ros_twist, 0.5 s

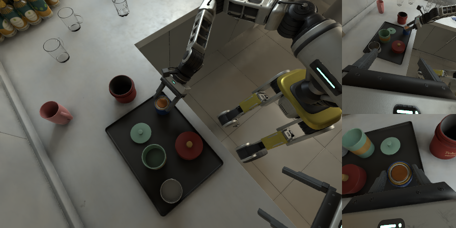R 557 -206 875, 69 23 -69, 31 -95 0, 68. L 423 201 1078, 39 -74 -55, -90 -42 -7, 110. Camera 634 76 1505, -13 -33 -94, -92 39 -1

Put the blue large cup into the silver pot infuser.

right_twist: {linear: {x: 0.034, y: 0.115, z: 0.145}, angular: {x: 0.03, y: -0.06, z: 0.11}}
right_gripper: {position: 0.058}
left_twist: {linear: {x: 0.000, y: 0.000, z: 0.000}, angular: {x: 0.00, y: 0.00, z: 0.00}}
left_gripper: {position: 0.110}
